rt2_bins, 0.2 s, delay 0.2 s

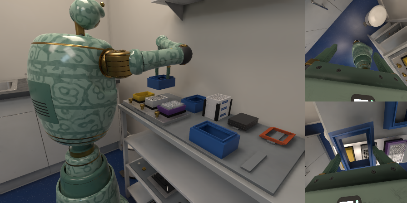R 529 -188 202, 1 -1 -100, -29 -96 0, 95. L 380 345 219, 0 0 -100, 29 -96 0, 110. Base. Camera -432 -717 400, 80 50 -33, 53 -85 1

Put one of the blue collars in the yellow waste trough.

0 110 159 125 129 128 122 67 128 128 128 128 128 128 0 128 128 128
